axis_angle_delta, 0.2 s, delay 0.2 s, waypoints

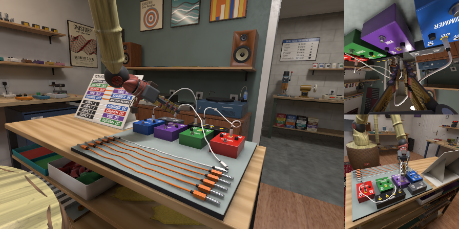R 737 202 124, 81 -35 -48, 40 92 0, 9. Camera 120 -207 253, 81 55 -20, 57 -82 4

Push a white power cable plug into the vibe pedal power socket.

position: 0.2 -0.5 -1.4; rotation: -0.51 -0.80 0.33 0.2; gripper: 0.0
